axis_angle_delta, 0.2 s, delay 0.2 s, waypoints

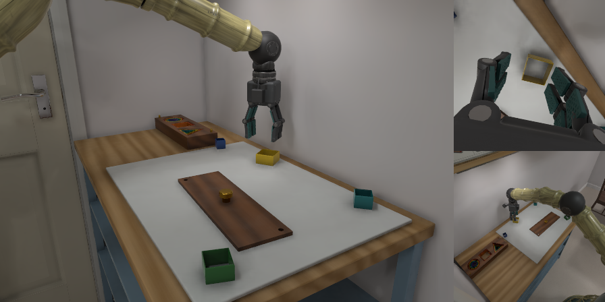R 821 -629 90, 0 0 -100, 2 -100 0, 67. Base. Camera -43 -1012 358, 82 48 -32, 50 -87 -2

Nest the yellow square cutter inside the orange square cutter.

position: -0.6 -1.7 -1.6; rotation: -0.30 0.07 0.95 0.8
base: 0.0 0.0 0.0
